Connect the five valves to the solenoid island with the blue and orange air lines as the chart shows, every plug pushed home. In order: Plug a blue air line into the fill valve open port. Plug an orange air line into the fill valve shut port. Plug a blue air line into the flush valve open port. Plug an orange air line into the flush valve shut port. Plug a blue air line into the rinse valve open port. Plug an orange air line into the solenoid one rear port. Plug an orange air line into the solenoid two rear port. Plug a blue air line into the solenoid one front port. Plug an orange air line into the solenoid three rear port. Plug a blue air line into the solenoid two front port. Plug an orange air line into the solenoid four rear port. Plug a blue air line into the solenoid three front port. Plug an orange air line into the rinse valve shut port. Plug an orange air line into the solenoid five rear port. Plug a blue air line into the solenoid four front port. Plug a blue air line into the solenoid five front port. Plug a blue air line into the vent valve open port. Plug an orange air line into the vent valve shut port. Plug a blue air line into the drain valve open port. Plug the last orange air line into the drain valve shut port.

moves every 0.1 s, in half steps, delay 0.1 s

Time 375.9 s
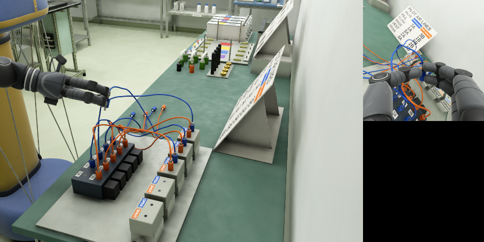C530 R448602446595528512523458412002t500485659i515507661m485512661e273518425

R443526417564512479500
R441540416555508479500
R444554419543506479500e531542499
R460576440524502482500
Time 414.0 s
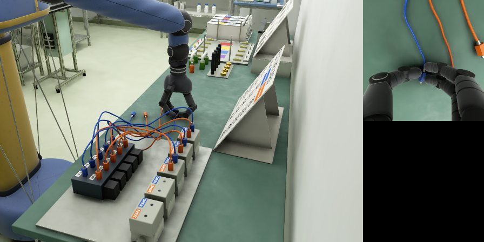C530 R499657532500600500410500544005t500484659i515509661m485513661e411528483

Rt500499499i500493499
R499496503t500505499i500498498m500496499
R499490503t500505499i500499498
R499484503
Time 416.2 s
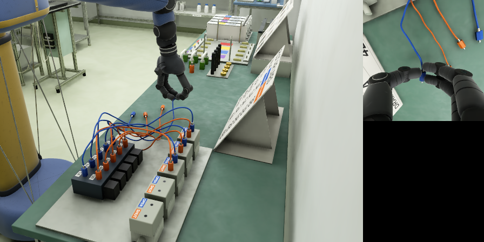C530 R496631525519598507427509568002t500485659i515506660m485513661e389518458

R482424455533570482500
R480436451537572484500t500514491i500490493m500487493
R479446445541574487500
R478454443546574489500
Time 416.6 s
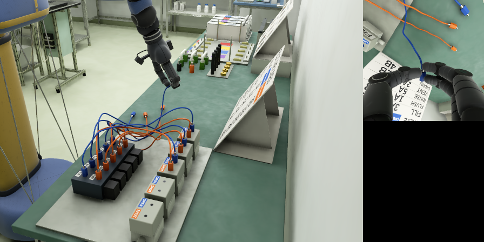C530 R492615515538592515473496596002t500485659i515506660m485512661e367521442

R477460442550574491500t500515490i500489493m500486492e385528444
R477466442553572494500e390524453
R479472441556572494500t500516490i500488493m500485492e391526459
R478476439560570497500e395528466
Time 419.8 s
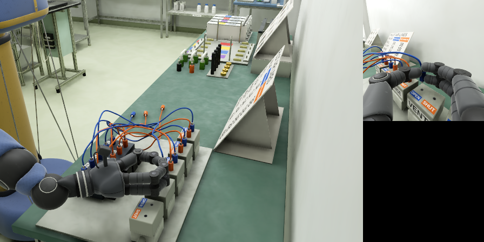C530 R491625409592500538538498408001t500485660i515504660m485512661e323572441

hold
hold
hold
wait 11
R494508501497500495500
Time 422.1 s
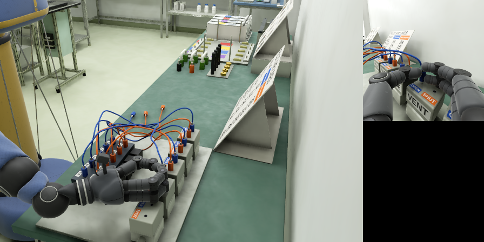C530 R490630409593498538538495408001t500485660i515504660m485512661e326576444

R497508504
R497506504
hold
hold
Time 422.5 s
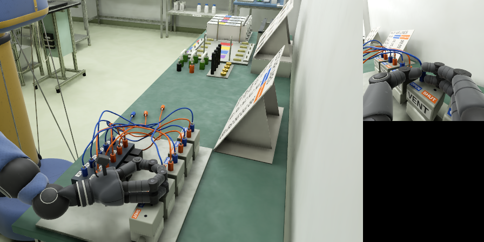C530 R490630409592498538538494408001t500485660i515504660m485512661e326576444

hold
R499508503
R499514503
R499520503
R501522502
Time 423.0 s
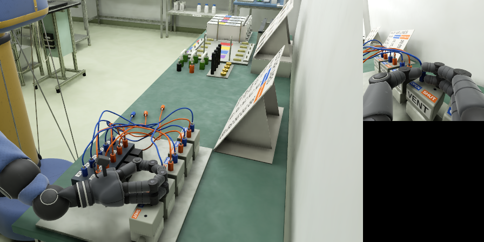C530 R490631409592498538538494408001t500485660i515504660m485512661e327577445

R501518502
R501516502
R501510502
R499502503
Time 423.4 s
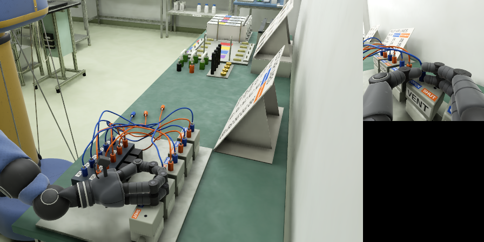C530 R491632409593499538538493408001t500485660i515504660m485512661e328576445

R497500504
R497498504
hold
hold
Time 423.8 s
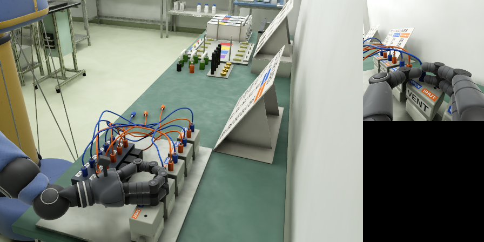C530 R491632409593499538538494408001t500485660i515504660m485512661e326576444

Rt500517488i500489492m500485491
R499496503t500507494i500501497m500495496
Rt500496498i500512499m500506498
Rt500491500i500513499m500510499
Rt500490502i500517501m500511500
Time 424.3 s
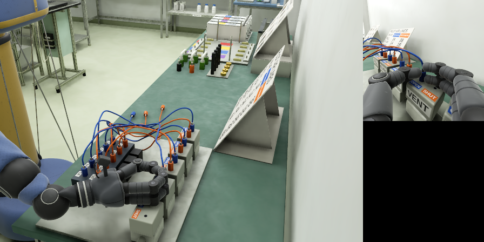C530 R491632409593499538538494408007t500483658i515511659m485514659e326576444

Rt500493501i500510502m500510501
Rt500498499i500505501
Rm500504500
Rm500502500
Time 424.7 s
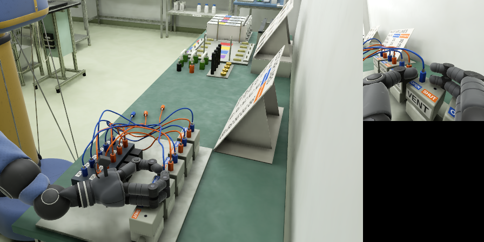C530 R491631409593498538538494407026t500475658i515523660m485525660e326577444

R495498503
R496496505m500500501
Rm500499500
Rm500498500
Rm500497500
hold
Rm500498500
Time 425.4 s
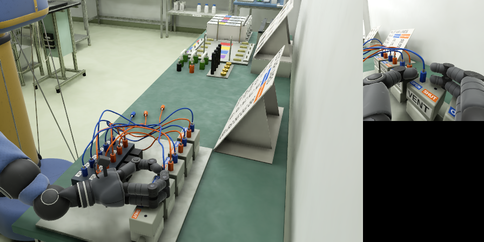C530 R490631409592498538538494408025t500475658i515523660m485523660e326576444

Rm500498500
R495496503
R492494502
R483492498
R470488491
R451478486
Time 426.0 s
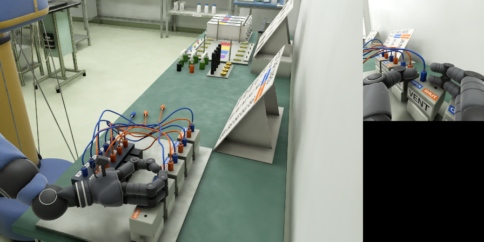C530 R488631409592498538538494408024t500476658i515523660m485522660e322576443

R434468484
R433450502494500501500
R449428539483500507500
R469416569470498512500m500501500
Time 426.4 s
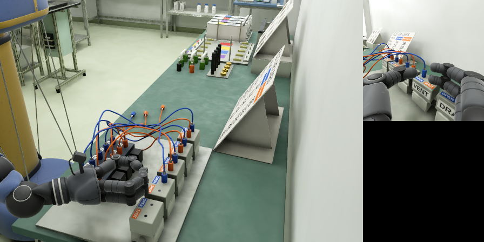C530 R476624408593501537537492407024t500476658i515523660m485522660e304567436

R490420585455494513500e449382453
R502434592442490515500e476388461
R505448593436486517500e491404471
R503462594433482518500
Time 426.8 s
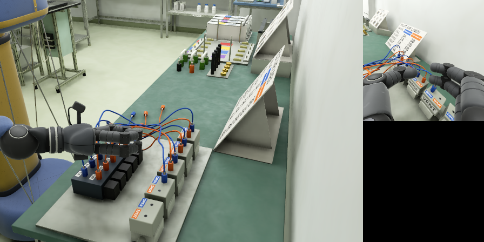C530 R474609426590523536543465417025t500476658i515523660m485523660e295544428

R504470591431476519500
R504474591429470520500
R505478588429466520500
R506482586430460518500
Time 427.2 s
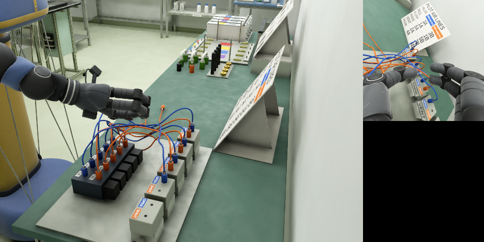C530 R475605444579552532561437452025t500476658i515523660m485523660e300534425

R507488585433452518500
R508488582433446518500e597482506
R511490583435442519500
R510492581438438520500
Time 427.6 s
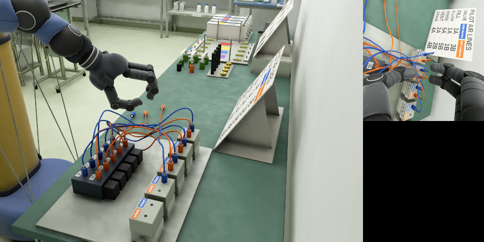C530 R476603461562575525575435511025t500476658i515523660m485523660e318530426

R508494582443432520500
R508494582447428520500
R510496581451426520500
R510498581454422520500e634468545
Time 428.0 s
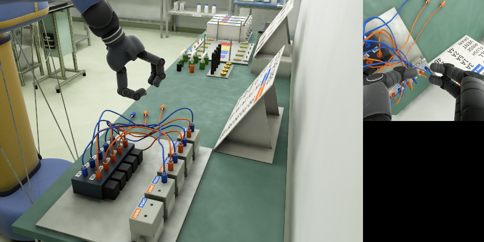C530 R477603477541590517560460569025t500476658i515523660m485523660e342527432

R509500584460420522500
R509500584465420524500
R508502582471424522500e624468565
R508504582477426521500e612446564
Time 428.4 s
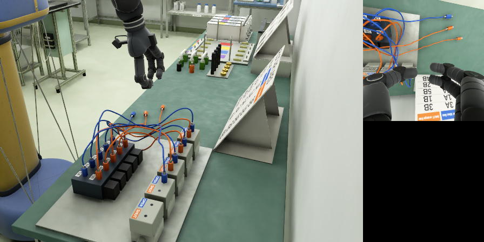C530 R479604493519598508512490599025t500476658i515523660m485523660e368519442

R507508587480422522500e612428571
R507510592484416520500e606422577
R507514596489416513500e588414573
R506518599494416506500e573400572
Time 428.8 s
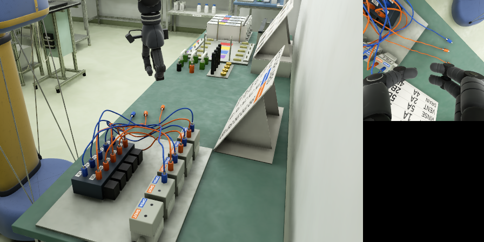C530 R480607511502600501454500589025t500476658i515523660m485523660e389502457

R502526597497416504500e564404572
R502534592498420501500e561446569
R502558588500426500500e551498556
R502576579502432499500
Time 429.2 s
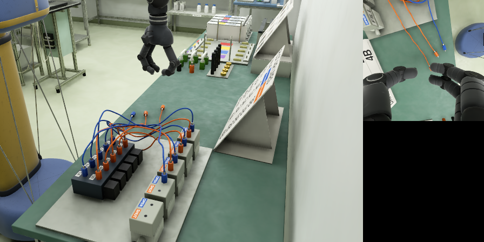C530 R481614531500600499411501547025t500476658i515523660m485523660e402489471

R504586566502444499500
R502592554502458499500
R500586538502478499500
R497572524e519548522
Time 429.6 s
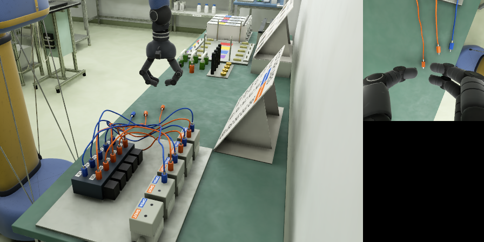C530 R483633543499600500401499510025t500476658i515523660m485523660e410500480

R499550510
R498530505
R496516502
R496508502
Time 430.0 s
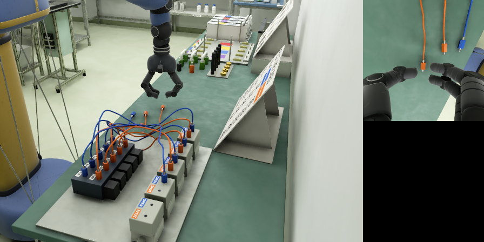C530 R483644545500600500400500510025t500476658i515523660m485523660e412504482

R499502503
R499500503
hold
R499498503
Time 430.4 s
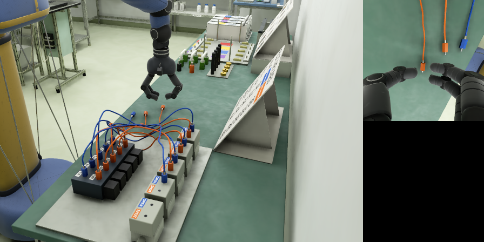C530 R483645545500600500400500510025t500476658i515523660m485523660e412505482

R499498503
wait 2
R500516500499496498500m500499500
R501534497497494499500t500502499i500498499m500498499
R499542498498494501500t500500501i500499500m500499500
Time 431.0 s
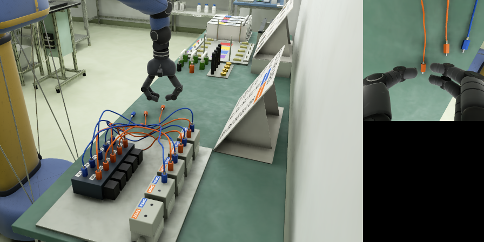C530 R483649545500600499400500507024t500476658i515523660m485522660e412507483

R500538500500496500500t500502499i500498499m500498499
R498530501t500504499i500497499m500496499
R498518501t500501500i500500501m500500501
R497510504i500501501m500501501
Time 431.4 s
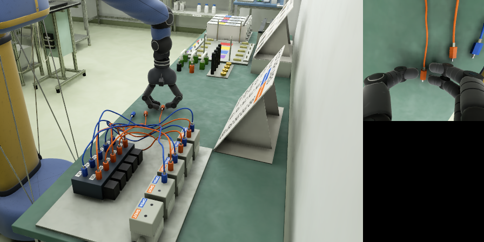C530 R483656544500600500400500506019t500479657i515520659m485520660e413512484

R497506504i500501501
Rm500501500
hold
Rt500504500i500496500m500495500
Rt500505500i500495500
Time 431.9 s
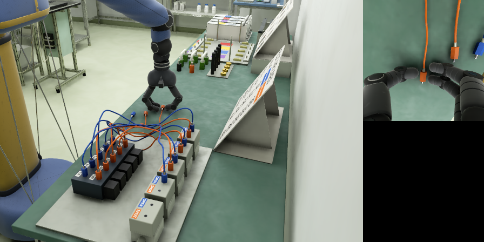C530 R483657545500600500400500506021t500478658i515521660m485521660e413513484

Ri500495500m500495500
Rt500503501i500495500m500495500
Rt500503501i500495500m500495500
Rt500503500i500495500m500495500
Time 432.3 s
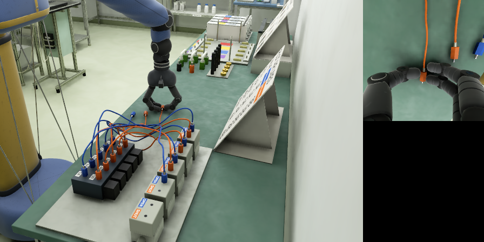C530 R483657545500600500400500506010t500483659i515515660m485515660e413513484

Rt500499500i500495500m500499500
R498498501i500495500m500500499
Rt500501499i500500499m500498499
Rt500504498i500499498m500496498
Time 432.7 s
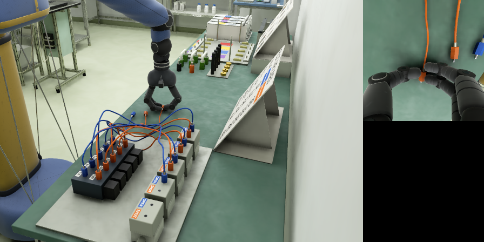C530 R483657545500600500400500506006t500483659i515509660m485513660e413513484

R499496503
R499492503
R499484503t500504498i500498499
R499476503m500496498
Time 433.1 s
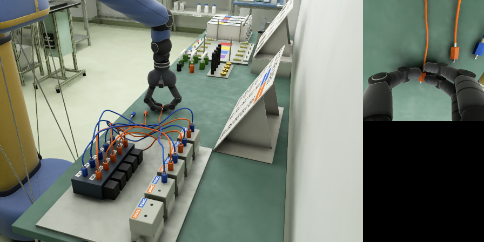C530 R483656545500600500400500506005t500484659i515510659m485512660e413512484

R499470503t500505498i500497499m500495498
R498474501t500505497
R498480501t500506497i500496499m500494498
R499488503i500496498m500494497
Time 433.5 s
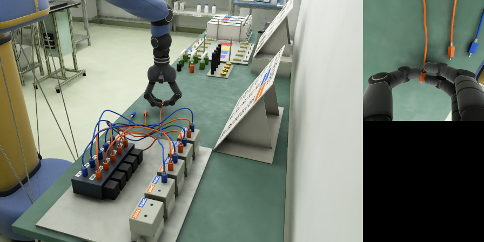C530 R483652544500600500400500506004t500484659i515510659m485512660e412509482

R499492503t500507496m500493497
Rt500508496i500495498
Ri500495497m500492496
Rt500509495
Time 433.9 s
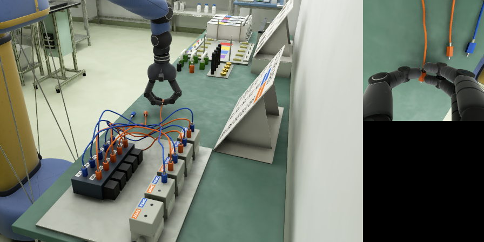C530 R483651544500600500400500506004t500485659i515509660m485512661e412509482

Ri500494497m500491496
R496494502
R495476496502502495500t500510494m500490495e488488482
R495454487505506488500t500511494i500493496
